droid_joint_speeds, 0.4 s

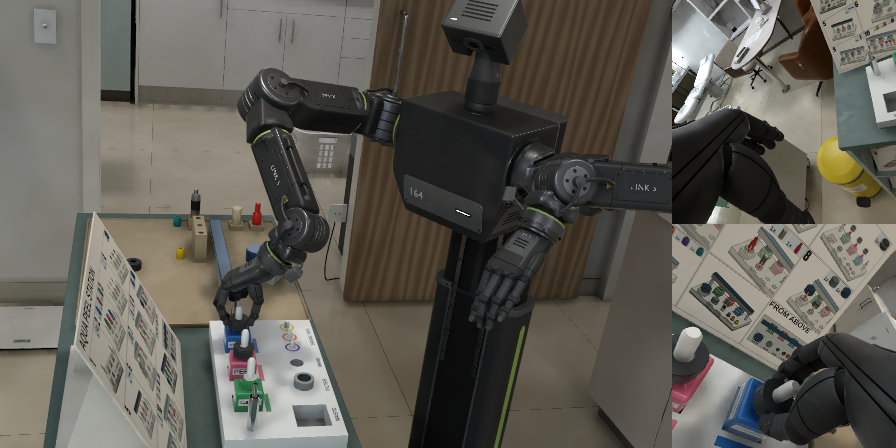R joints 106 13 -127 94 72 -78 132, 552 -91 96, 1 0 -100, 69 -73 1, 26, tips 13 19 105, 20 59 106, 5 57 105, -8 36 47, -18 35 43. L joints -3 105 16 123 86 -63 42, 453 344 290, 0 0 -100, -100 0 0, 81, tips 13 10 103, 18 -89 104, 3 -90 105, -11 -90 102, -24 -88 86. Torso joints 784. Base. Camera 1403 860 836, -69 -61 -39, -69 71 11

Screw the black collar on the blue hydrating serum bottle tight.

[0.12, 0.34, -0.11, 0.42, -0.58, 0.65, -0.76, 0.56, -0.002, -0.019, 0.001, 0.000, 0.016, 0.000, 0.000, 0.017, 0.001, 0.000, 0.000, 0.000, 0.000, 0.000, 0.000, 0.02, -0.01, 0.00, 0.01, 0.00, -0.01, 0.01, 0.00, 0.000, 0.000, 0.000, 0.000, 0.000, 0.000, 0.000, 0.000, 0.000, 0.000, 0.000, 0.000, 0.000, 0.000, 0.000, 0.000, 0.000, 0.000, 0.000]
